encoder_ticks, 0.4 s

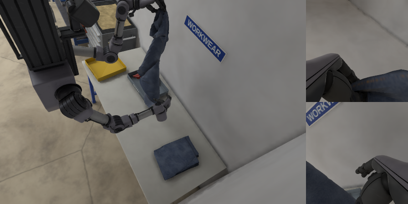R joints 29 6 70 63 -56 9, 669 -138 1228, 7 89 -45, 100 -7 2, 96, tips 15 -12 123, 26 103 125, 5 106 125, -16 106 122, -40 102 103. L joints 72 -17 99 18 -71 -8, 657 47 1842, 77 -48 -42, -36 23 -91, 3, tips 14 -32 124, 21 -50 126, 5 -50 127, -11 -46 121, -28 -48 109. Torso joints 793. Base. Camera 16 -784 2415, 39 43 -81, 86 -49 16
2383,2121,2841,2766,1416,2155,96,15,-12,123,26,103,125,5,106,125,-16,106,122,-40,102,103,2862,1852,3172,2249,1240,1956,3,14,-32,124,21,-50,126,5,-50,127,-11,-46,121,-28,-48,109,793,0,0,2048

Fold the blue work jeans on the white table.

2410,2060,2769,2732,1448,2112,96,15,-13,123,26,105,125,5,106,125,-16,106,122,-39,102,103,2863,1853,3172,2251,1242,1957,0,19,-71,106,19,-28,115,5,-36,119,-11,-42,119,-28,-49,109,793,0,0,2048
